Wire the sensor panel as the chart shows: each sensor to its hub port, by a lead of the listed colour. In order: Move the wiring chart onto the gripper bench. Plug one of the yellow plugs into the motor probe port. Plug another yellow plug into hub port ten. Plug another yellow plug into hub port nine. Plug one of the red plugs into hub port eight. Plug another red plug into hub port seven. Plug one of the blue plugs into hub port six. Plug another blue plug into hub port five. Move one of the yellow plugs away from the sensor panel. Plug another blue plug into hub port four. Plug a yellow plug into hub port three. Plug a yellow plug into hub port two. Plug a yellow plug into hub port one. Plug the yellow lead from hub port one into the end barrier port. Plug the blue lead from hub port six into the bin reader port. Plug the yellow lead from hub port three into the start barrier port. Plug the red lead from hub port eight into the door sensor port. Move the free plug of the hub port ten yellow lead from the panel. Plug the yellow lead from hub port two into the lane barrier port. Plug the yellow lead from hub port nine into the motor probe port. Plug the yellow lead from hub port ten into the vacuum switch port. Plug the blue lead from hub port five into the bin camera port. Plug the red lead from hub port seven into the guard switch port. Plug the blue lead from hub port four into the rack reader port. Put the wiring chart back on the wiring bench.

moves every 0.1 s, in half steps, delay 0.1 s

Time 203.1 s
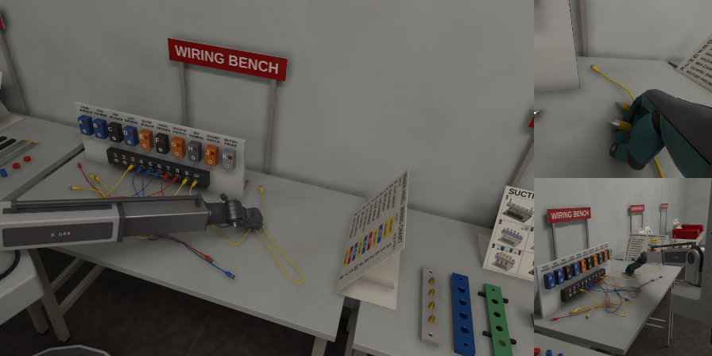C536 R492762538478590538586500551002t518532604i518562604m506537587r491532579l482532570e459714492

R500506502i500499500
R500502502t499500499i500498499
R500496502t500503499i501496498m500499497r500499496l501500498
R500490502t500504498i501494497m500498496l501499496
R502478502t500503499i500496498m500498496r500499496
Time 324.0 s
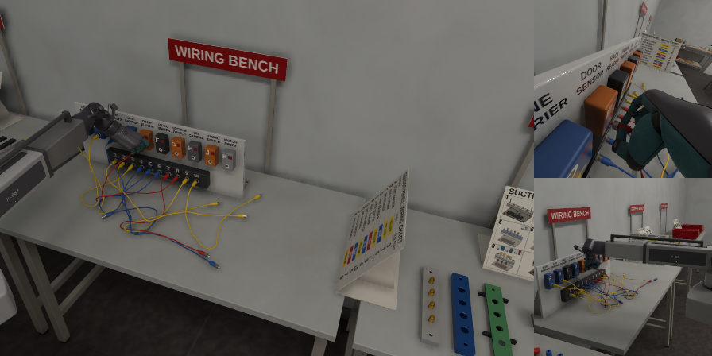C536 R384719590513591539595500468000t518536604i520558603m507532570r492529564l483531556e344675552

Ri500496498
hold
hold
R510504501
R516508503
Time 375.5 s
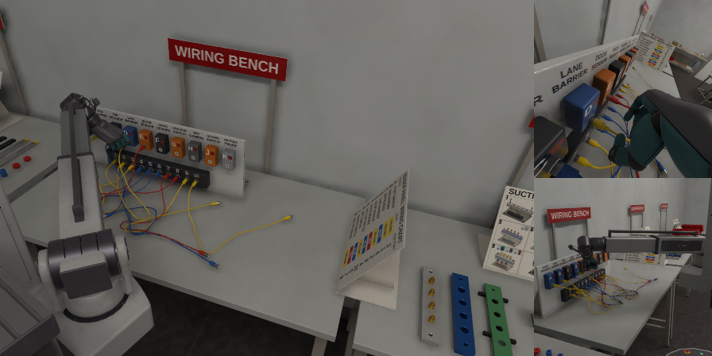C536 R366714586510595529594500467010t517527604i517568605m506536586r492531578l482532570e344668555

R612490447514524499500
R628504448516526499500
R628514450514526499500
R629528452514524499500
R629538454512522499500
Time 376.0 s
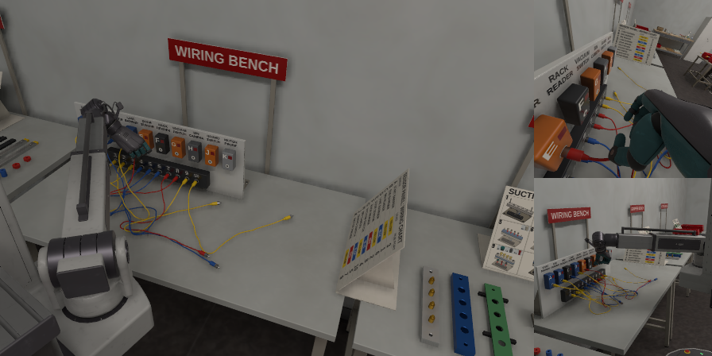C536 R394712573516591538586506449010t517527604i517568605m506536586r492531578l482532570e367668541

R631546454512520499500
R631554454510518499500
R625564454508514497500
R617576457508512497500
R607578460506510498500
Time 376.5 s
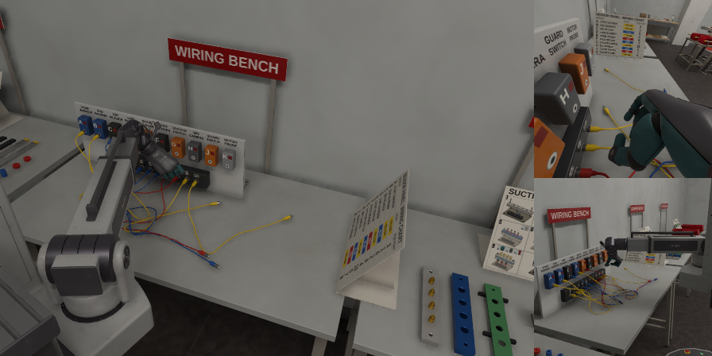C536 R428725561524587544577511437010t517527604i517568605m506536586r492531578l482532570e395680529

R598576464502506498500
R580570470502504498500
R560560477
R537544485
R521530492498500500500
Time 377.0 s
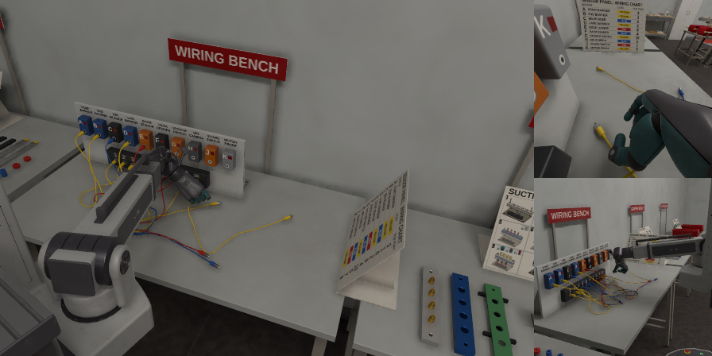C536 R451744552527585546573513433010t517527604i517568605m506536586r492531578l482532570e413696521

R512518497
hold
hold
hold
R507508510
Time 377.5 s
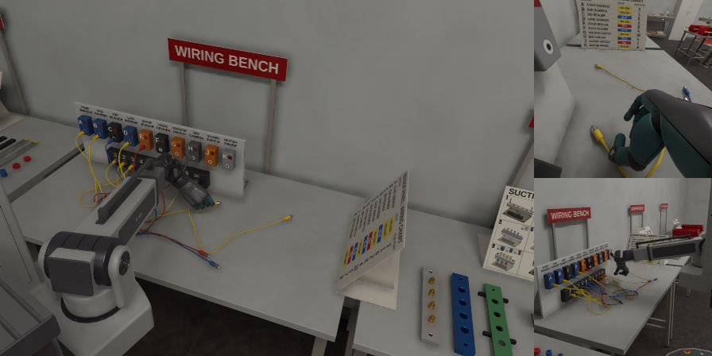C536 R453748551527585545573512433010t517527604i517568605m506536586r492531578l482532570e415700520

R514516519502500498500
R520528531502502498500
R525534538502502498500
R525536540504502498500
R521536532
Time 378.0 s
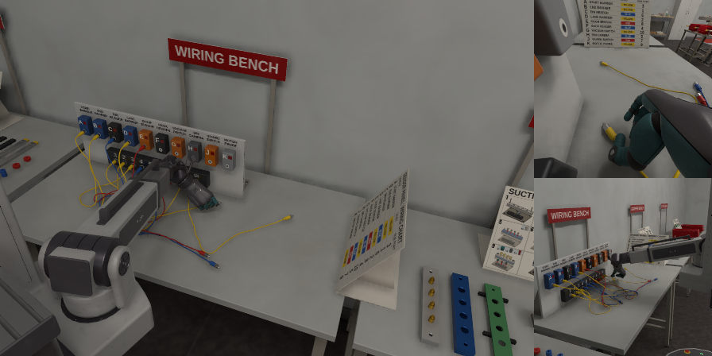C536 R458754558529584546573512432010t517527604i517568605m506536586r492531578l482532570e417705527

R512534521
R507528510
R504522502
R502516500
R500510500
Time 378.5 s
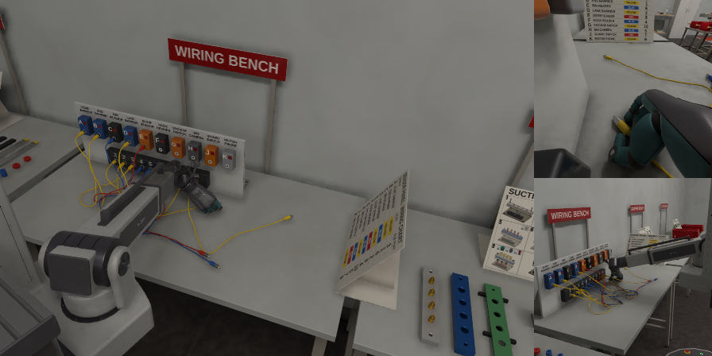C536 R460762562530583547572512432010t517527604i518568605m506536586r492531578l482532570e419712532

Rt500502500i500499501
Rt500505500i500496500
hold
Rt500504500i500496500
Ri500496500
Rt500502500i500496500
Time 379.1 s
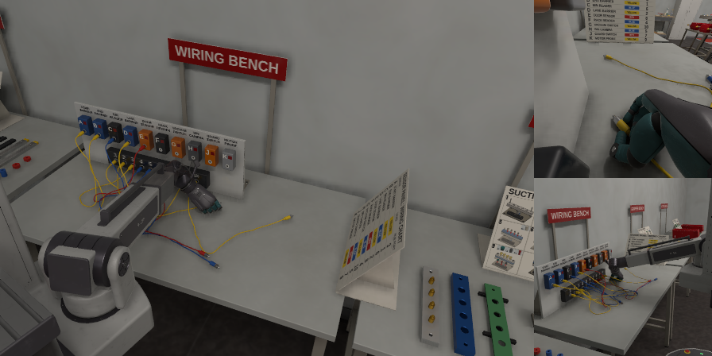C536 R460762562530584546573511432003t517532604i518563604m506536586r491531578l482532570e419712532

Rt500498500i500499500
Rt500500499i500498499m500500499r500500499l500500499
Rt501503498i501497498m500498496r500499496l501499496
Rl502499496
Rt501505499i501495498m500498496r501499496l502500496
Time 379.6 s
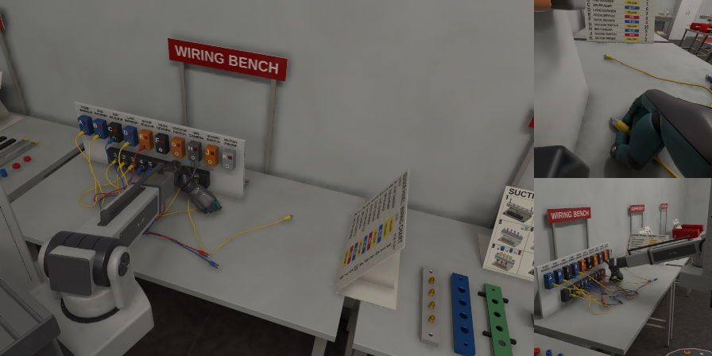C536 R460762562529584545573511432001t517532603i519560604m507535585r491531577l482532569e419712532

R500504502t500504499m500498496r501499496l502500496
R498504502m500498496r501499496l501499496
R492500501t500504499i501495498m500499496r500499496l501499496
R486496497m500499496r500499496l500499496
R484492495m500499496r500499496l501500496
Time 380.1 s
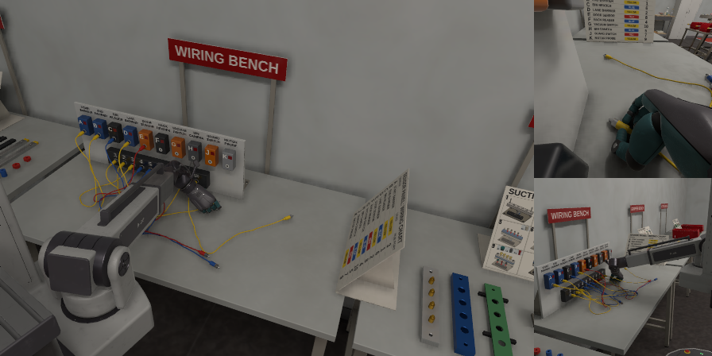C536 R459762562529584546573512432000t518535603i519559604m507532579r492529572l484531562e419712531

R484486495t500502499i500496498m500499496r500499496l500500498
R488476497t500501499i500497498m500501498r500500497l500500501
R494468496m500502500r500501498l500500503
R500458498m500502502r500501500l500501504
R504450500m500501503
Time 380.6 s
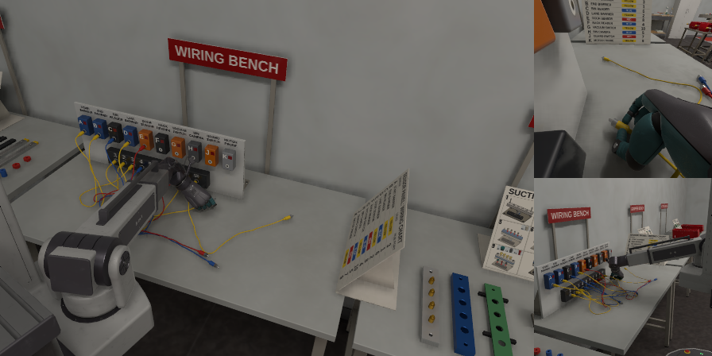C536 R455757561530583547573512432000t518536604i519559604m507533574r492529568l483530559e415708530

R504452500
R502456500
R502474500
Rm500500501r499500500l500500502
hold
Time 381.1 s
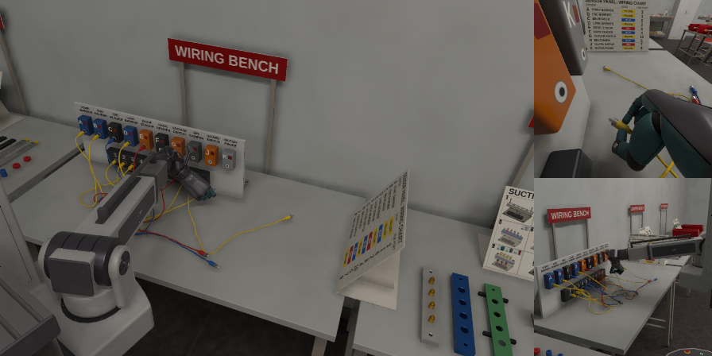C536 R455745560529583547573512432000t518536604i519559604m507533577r492530569l483531561e415698529

hold
R502494498500498500500i501496498r500500499
R504486496498496500500t500503498i501495497m500500498r500500497l501500499
R507472489496494500500i501494497m500499496r501499496l501500498
R511462485494490502500t500504498m500499496l501500497
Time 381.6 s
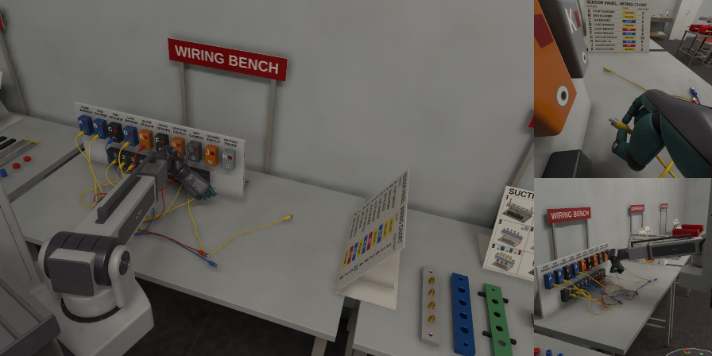C536 R455744560529584547573512433000t518536604i519559604m507533577r491530570l483531562e415697529

R514450477490484503500m500499496r500500496l501500497
R518446471486480503500m500500497r500500496
R521446462482476503500
R525450458480472504500
R525454456480470502500
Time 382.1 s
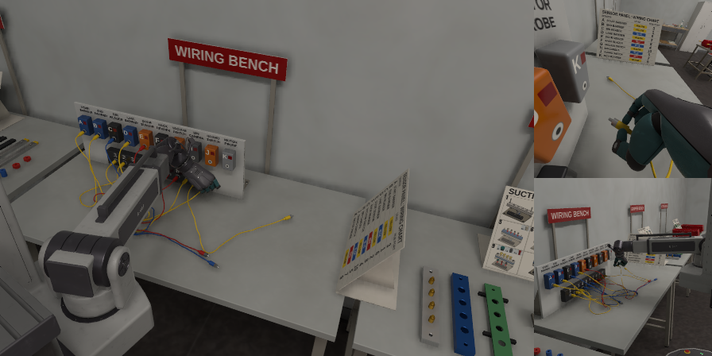C536 R458731553520589541583507444000t517536604i519559604m507532572r492529566l483531558e420685521

R523456458480470502500t501505497i501493497m500500498r500500497
R522464472482474499500t501506496i501492496l501500500
R521474488486480499500t501507495i502492495
R519488509492488501500t501506496i502493496
R516498525496494500500t500504497i501495497
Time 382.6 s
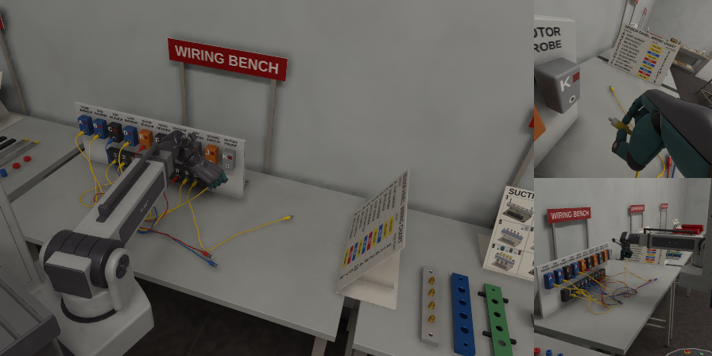C536 R463721544510595529594500466000t518536604i519558604m507533570r492529564l483531557e426676511

R512502525
R509500517
R507500508
hold
hold
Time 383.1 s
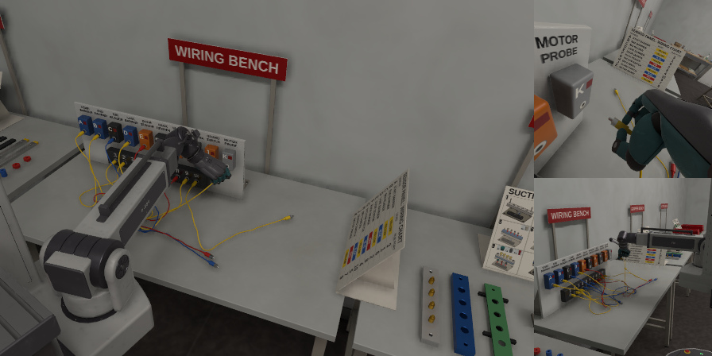C536 R465721549510596528595500469000t518536604i519558604m507533570r493529564l483531557e428675516

hold
R505498514
R506494530
R509494535
R513496533t501505497i501495498
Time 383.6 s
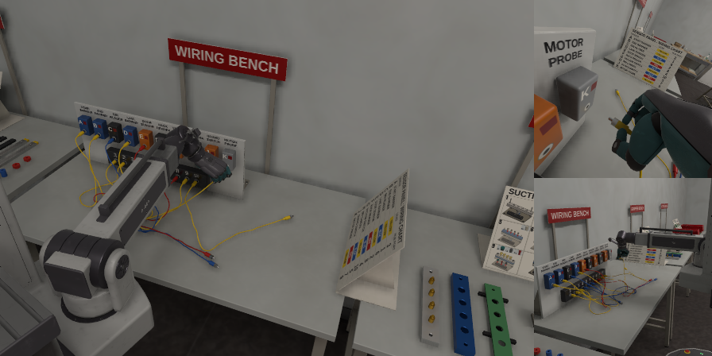C536 R466721552510596528595500468000t518536604i519558604m507533570r493529564l483531557e428675519

R514496531
R512496529t500504497
R510498519
R507500511
R507500508
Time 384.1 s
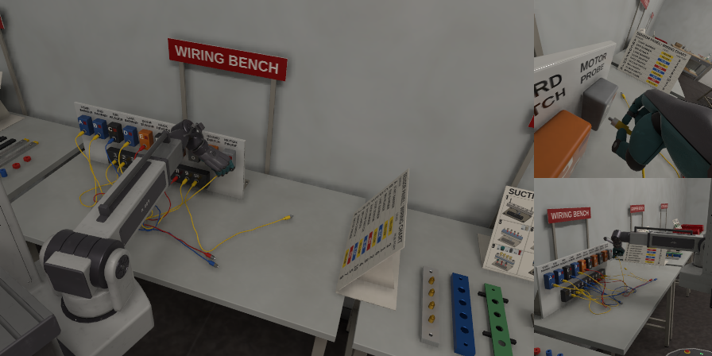C536 R468720560510596528595500468000t518536604i519559604m507533570r493529564l483531557e430674527

R507500508
R506502504
R508502501
R510502499
R508502501t501505496
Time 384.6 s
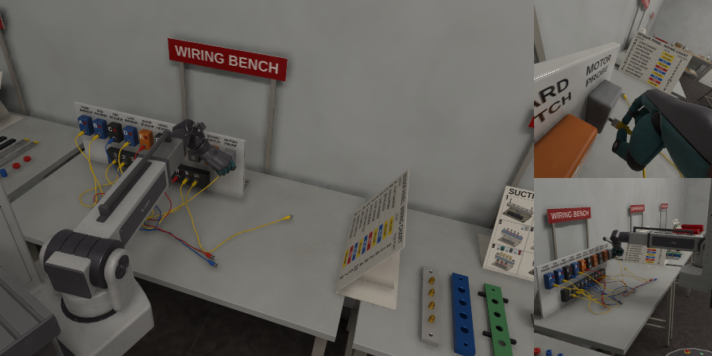C536 R469720561510596528595500468000t517536604i519558604m507533570r493529564l483531557e431674528

R506502502t502506495i501494497
Rt502507495
Rt502508494i502492496
Rt502509493i502491495
Rt502512491i502489493l500500501
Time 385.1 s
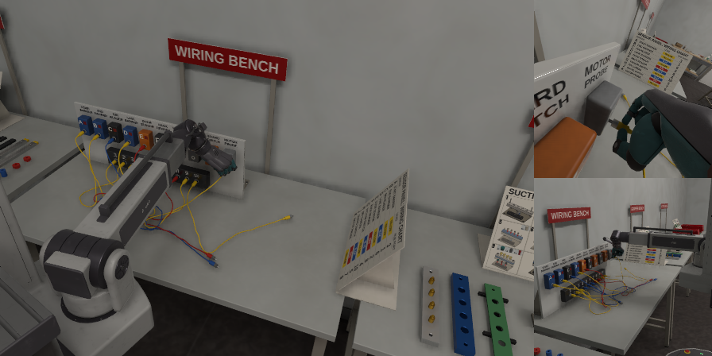C536 R470720561510596528595500469000t517536604i519558604m507533570r493529564l483531557e432675528

R504500502t502516489i502485490
R504500504i502484489
R504500506t503515489i503486490l501500500
R505500510t503516488i503485489
R505500514i503484489
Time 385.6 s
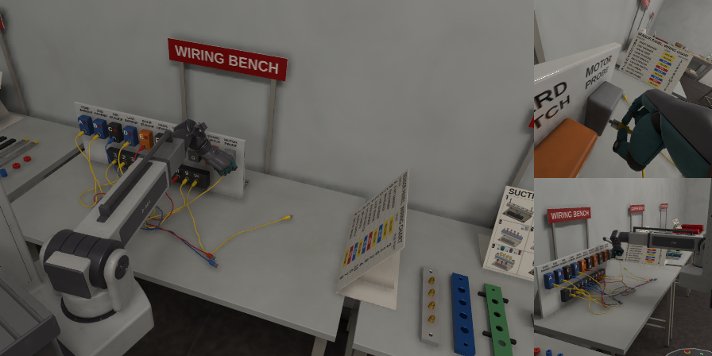C536 R470720561510596528595500468000t517537604i519558604m507533570r492529564l483531557e432675529

R505500516t504516488
R505500518
R507500517
hold
R505502510
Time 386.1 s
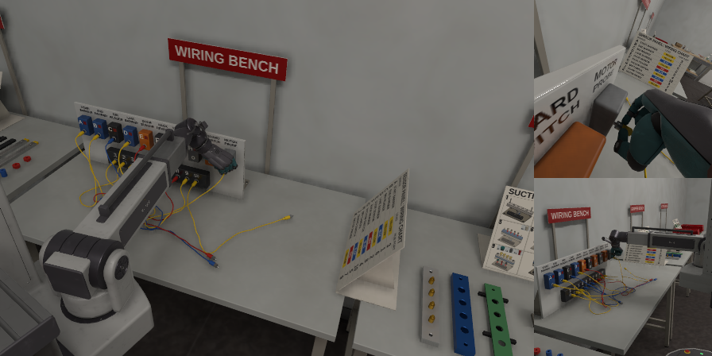C536 R470720564510596528595500468000t516537604i519559605m507533570r493529564l483531556e433675531

R505502508
hold
hold
hold
hold
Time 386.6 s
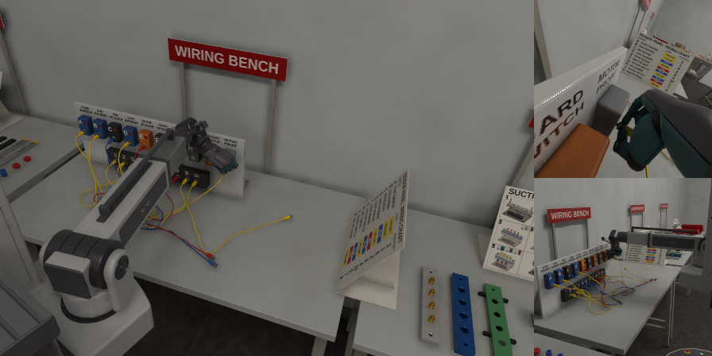C536 R471720564510596528595500468000t517537604i519558605m507533570r493529564l483531556e433674532

hold
hold
hold
hold
hold
hold
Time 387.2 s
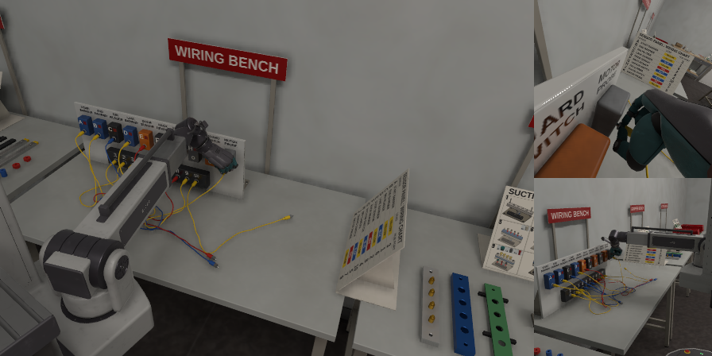C536 R471720564510596528595500468000t517537604i519558604m507533570r493529564l483531556e433674532

hold
hold
hold
hold
hold
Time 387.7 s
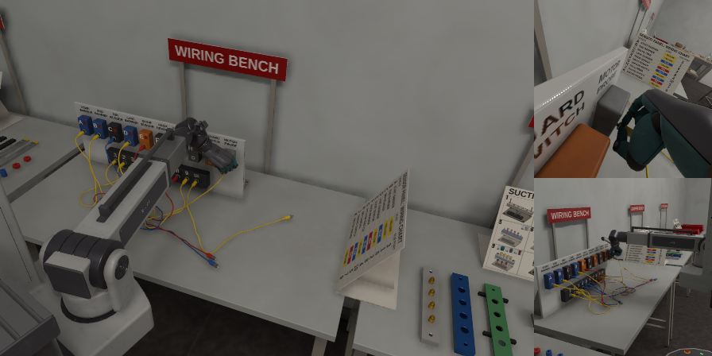C536 R471720564510595528595500468000t517537604i519558604m507533570r493529564l483531556e433674532

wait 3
R504500502
hold
R504498502
hold
R504498504
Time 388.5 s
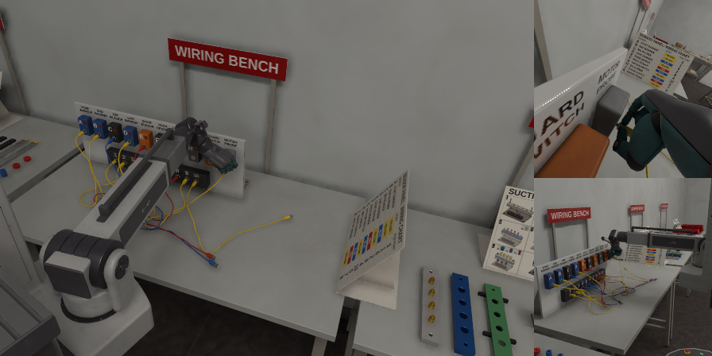C536 R471720564510596528595500469000t517537604i519558605m507533570r493529564l483531556e433674531

hold
hold
hold
R504498504
hold
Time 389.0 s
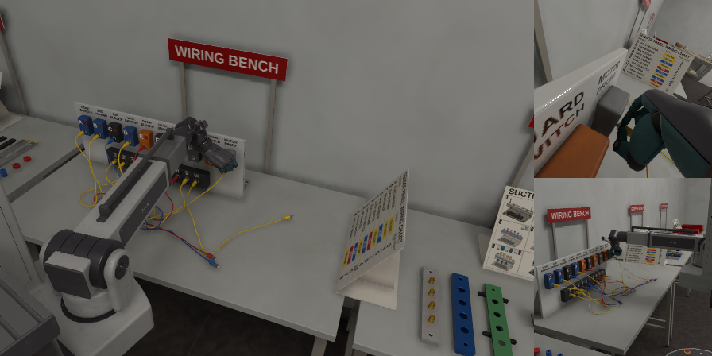C536 R471720564510596528595500468000t517537604i519558605m507533570r493529564l483531556e433674532

R506496504
R506494506
R504494506
hold
hold
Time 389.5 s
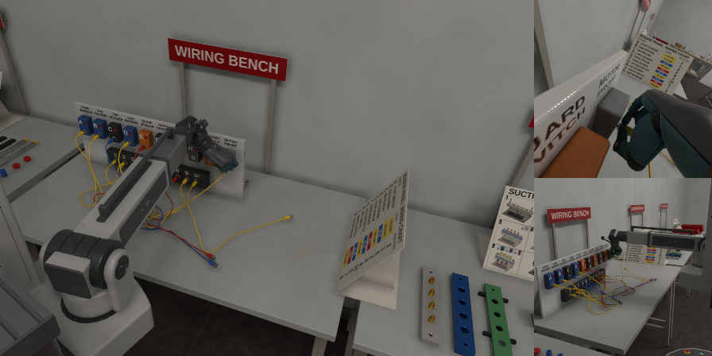C536 R471719565510596528595500468000t517537604i519558605m507533570r493529564l483531556e433673532

hold
R504498504
hold
R504498506
R505498508
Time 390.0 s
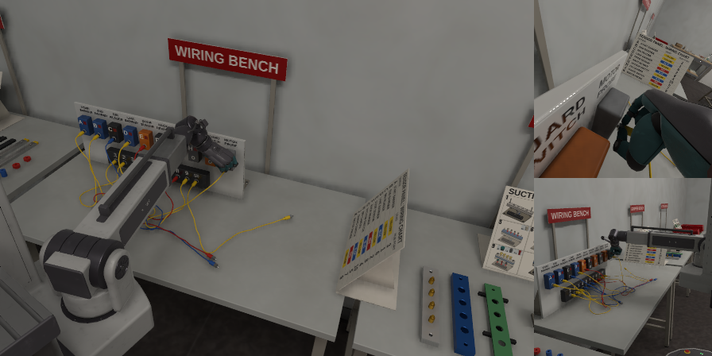C536 R471719565510596528595500468000t517537604i519558605m507533570r493529564l483531556e433673532

R505498510
R505498512
R507498511
R507500513
Rt505516489i504483488
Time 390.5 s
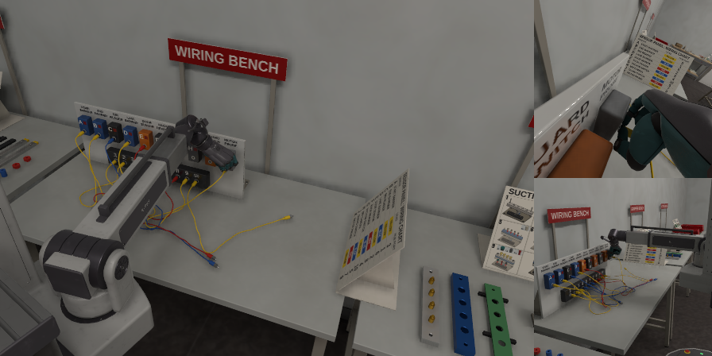C536 R471718566510595528595500468000t518542600i520552601m507533570r493529564l483531556e433673533

Rt502514493i503488491
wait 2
Ri503487490
hold
Rt502512493i503488491
R502500500t501509495i502490493
R502500496t502508496i502492494r499500499l500500501
R499498492t501503499i501496497m500500503r499500503l500501504
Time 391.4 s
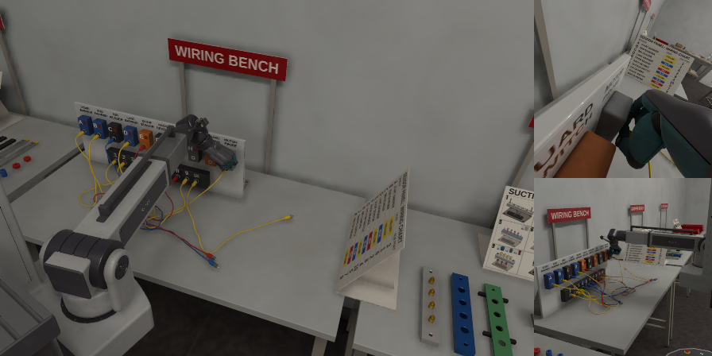C536 R471718566510595528595500469000t517543601i520552602m507533570r493529564l483531556e433673533

R499496488t501500501i500500499m500502511r499501510l500500505
R496496478t500493503i499507502l500500508
R491496467t500490502i498510502l500500507
R491498463t499490502i498511502r500502506l499501507
R493500464t501492502m499501503r500501503l500502506
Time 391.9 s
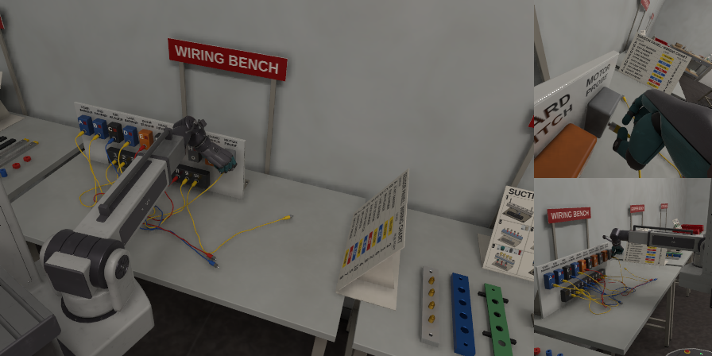C536 R469717561510595528595500469000t517536604i519560604m507534580r492530574l482531565e432672529

R496502478t500496500r500501503l500501505
Rm500501503
Rm500501503
Rm500501503
hold
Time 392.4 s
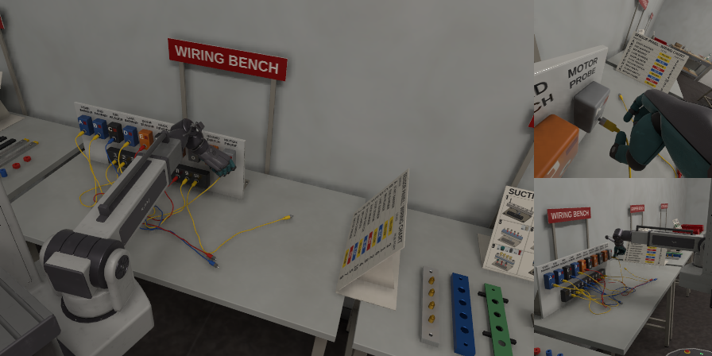C536 R468717557510596528595500469005t517530604i518566605m506536585r492531578l482532570e430672524

R502508502m500501502
R502518502
R502522500m500500501
R504522500
R504516500
R504510500
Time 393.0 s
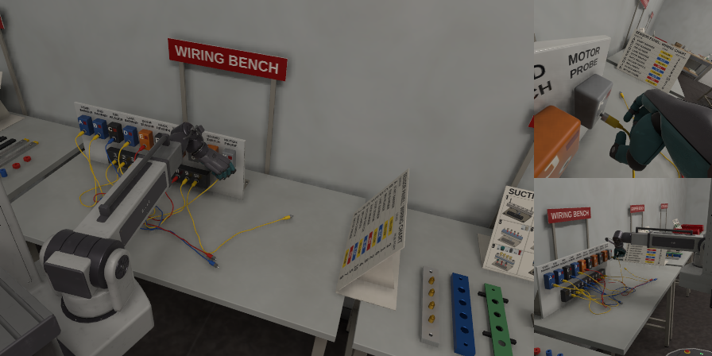C536 R468721557510596528595500469006t517530604i518566605m506536587r492531578l482532570e430676524

hold
R502502500
Rt500502500i500498500
Rt500505500i500496499
Ri500496499
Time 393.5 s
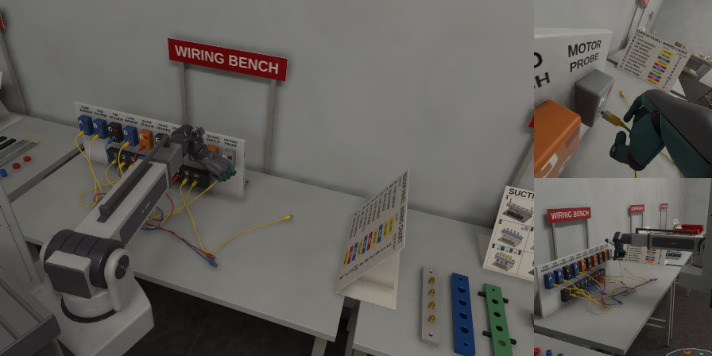C536 R468723557510596528595500469004t517531604i518565605m506536587r492531578l482532570e430677524

Ri500496499
Ri500496500
Rt500501500i500496500
Rt500502500i500496499
Rt500503500i501495499
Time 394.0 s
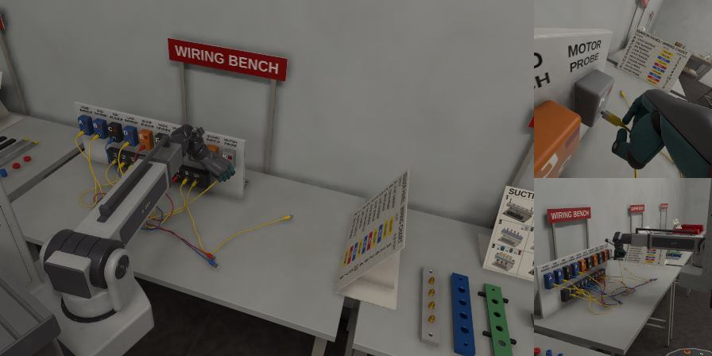C536 R468723557510596528595500469000t517536604i519559604m506536587r492531578l482532570e430677524

Rt500503500i501495499
Rt501503500i501496499
Rt500500499i500499499
Rt501503498i501496497m500499497r500500497l501500499
Rt501504497i501495497m500498496r500499496l501499496
Rm500498496r500499496l502499496
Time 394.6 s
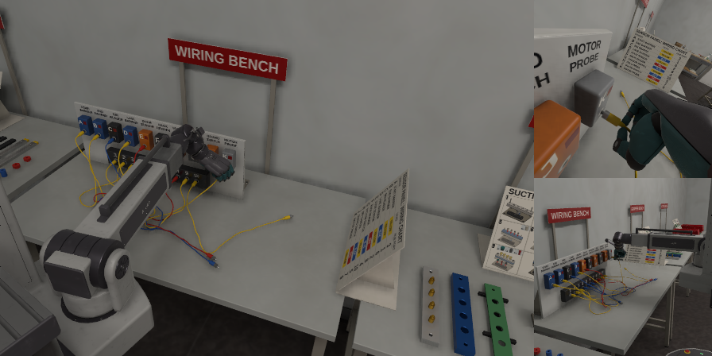C536 R468723557510596528595500469000t517538604i520555603m506536586r492531578l482532570e430677524

Rm500498496r500499496l502499496
Rt501504498m500498496r500499496l502500496
Rm500499496r500499496l501499496
Rt501507497i501493496m500499496r500499496
R504496502t502512493i502488492m500499496r500499496l500500498
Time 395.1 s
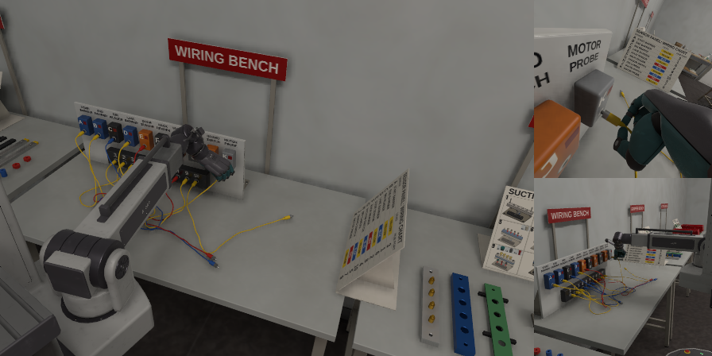C536 R468723557510596528595500469000t517538603i520555603m507533580r492530572l484530563e430677524

R504494502t502517489i503485488m500499496r500499496
R504494504i503484488m500499496r500499496l500501498
R505496508t503517489m500500496r500499496l500500498
R505498512r500500496l500500498
R505500514m500500497l500501498
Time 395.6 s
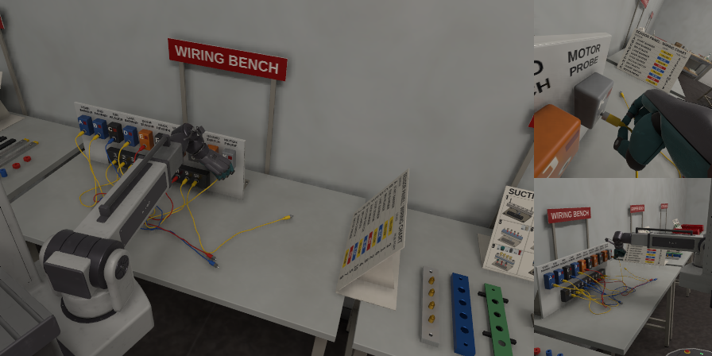C536 R469722557510596528595500468000t517539603i520554603m507532574r492528568l483530559e431676524

R505502516m500500497r500500497
R505502516r500500497
R503500514r500501498l501500500
R505500514
hold
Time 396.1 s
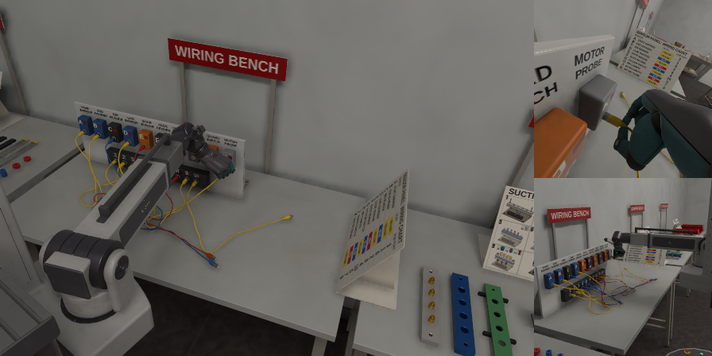C536 R469722559510595528595500468000t517539603i520554603m507532570r492528564l483531557e431676526

hold
Rt503517489
R501502510
R500502506
R500500504
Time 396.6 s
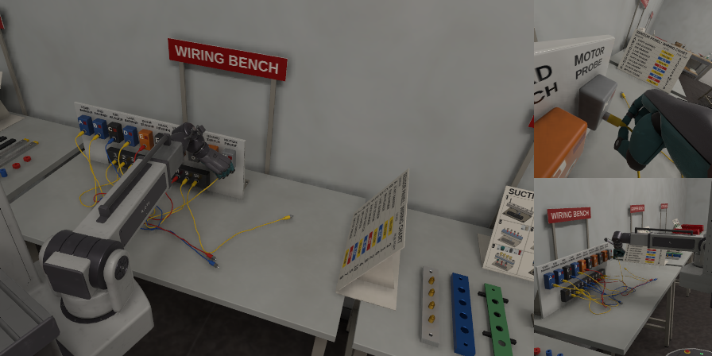C536 R469722559510595529595500468000t517539603i520554603m507532570r492529564l483531556e431676526

R500498504i504485488
Rt502510495i502491493m500500503r499500502l501500503
R504500506t501499500i500503499m500502511r499501506l500500505
Rt500490501i498513502m500502510r499500509l500500510
Rt500489501i498514502r499502510l499501511
